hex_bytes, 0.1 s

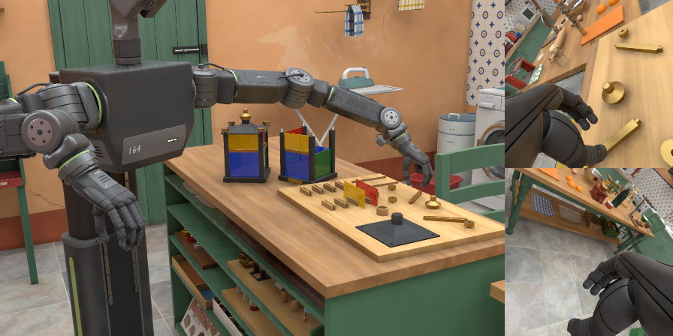R -226 346 860, 0 100 0, 95 0 -32, 40, tips 13 13 104, 18 66 105, 3 66 106, -10 66 102, -23 68 92. L 466 500 1609, 0 100 0, -84 0 54, 26, tips 12 -20 104, 20 -59 105, 6 -59 105, -8 -34 55, -18 -33 50. Base. Camera 572, -1 26 96, 100 3 0

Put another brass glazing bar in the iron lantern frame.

8008008008008008007F98008008008008008008008008008008008008008008007FA8018877FF8017C6AC9800800800800800800800800800800800800800800800800800800
